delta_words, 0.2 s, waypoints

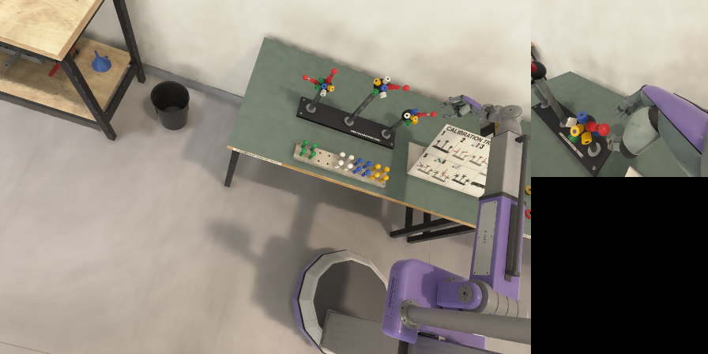R 998 934 715, -58 82 -2, -3 0 100, 34, tips 15 23 121, 24 71 123, 6 71 122, -9 32 79, -18 32 70. Base. Camera 1960, 19 92 34, 98 -20 0

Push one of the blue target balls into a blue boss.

R left 11 up 6 near 1 tipnear 1 cw 2 open 1t500500500i500500500m500500500r500500499l501500501
